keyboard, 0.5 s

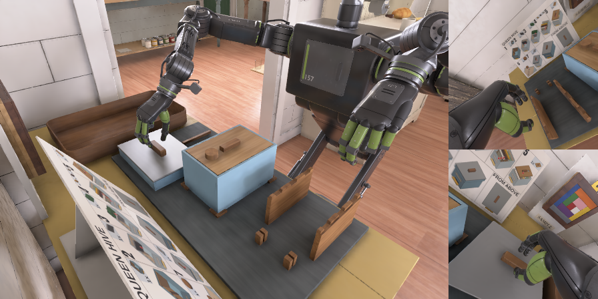R -203 458 704, -4 100 -3, -75 -5 -66, 32, tips 15 23 125, 24 70 126, 6 70 125, -10 40 66, -21 39 59. L 255 311 440, 0 100 0, 75 0 66, 39, tips 15 -20 124, 24 -74 125, 6 -73 126, -10 -41 66, -21 -39 59. Base. Camera 549, 0 57 82, 100 0 0

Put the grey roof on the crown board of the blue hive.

R> d1 f20 L> x1
